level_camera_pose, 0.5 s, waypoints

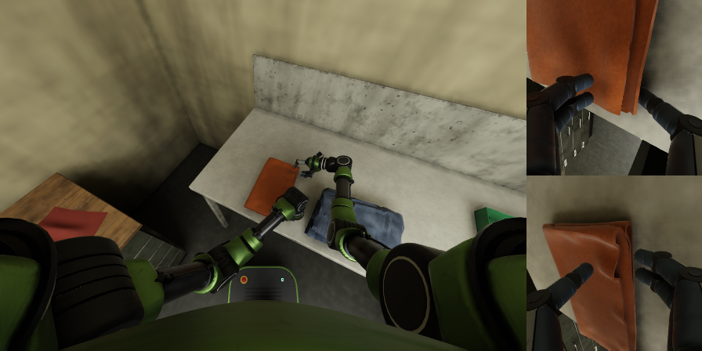R 199 802 546, -48 84 25, 77 54 -33, 46, tips 0 -32 146, 12 30 147, -12 31 147. L 78 830 309, -43 87 24, 80 50 -34, 45, tips 0 32 145, 12 -31 147, -12 -31 147. Base. Head 0 57. Camera 862, 0 84 54, 100 0 0
R550700386452584525577554467046t500500500i500500500m500500500 L520708327457587524580550466045t500500500i500500500m500500500 B500500500 E500500

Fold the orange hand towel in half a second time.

R550700386452584525577554467047i500501500 L519706328457587524580550466046t500500501 E501500
